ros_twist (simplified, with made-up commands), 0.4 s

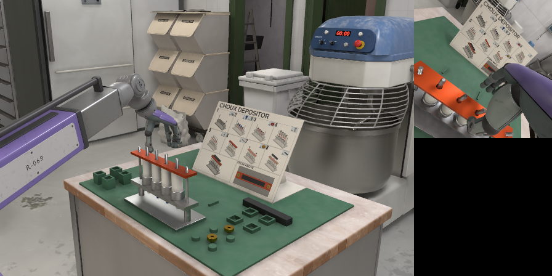R 719 245 1131, 0 0 -100, 100 0 0, 60, tips 15 10 122, 21 85 123, 4 86 123, -12 86 119, -28 87 105. Base. Camera -36 -784 1550, 65 70 -30, 74 -68 0

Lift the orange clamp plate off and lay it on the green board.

twist: {linear: {x: 0.003, y: -0.001, z: -0.093}, angular: {x: 0.00, y: 0.00, z: 0.00}}
gripper: {position: 0.061}
thumb: {thumb_x: 0.000, thumb_y: 0.000, thumb_z: 0.000}
index: {index_x: 0.000, index_y: 0.000, index_z: 0.000}
middle: {middle_x: 0.000, middle_y: 0.000, middle_z: 0.000}
ring: {ring_x: 0.000, ring_y: 0.000, ring_z: 0.000}
little: {little_x: 0.000, little_y: 0.000, little_z: 0.000}
cmd_vel: {linear: {x: 0.000, y: 0.000}, angular: {z: 0.000}}
